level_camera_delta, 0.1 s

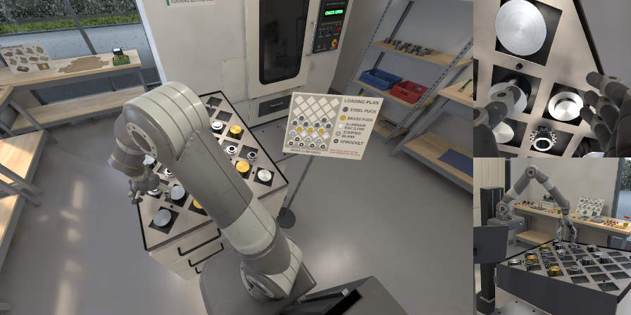R -374 702 412, -6 99 11, -100 -7 5, 96, tips 0 -60 176, 30 58 178, 0 60 178, -30 57 178. Base. Head -27 48. Camera 798, 0 74 67, 100 0 0

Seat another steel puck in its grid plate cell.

R520505459500500500500t500499500i500501500m500499501r500501500 B500500500
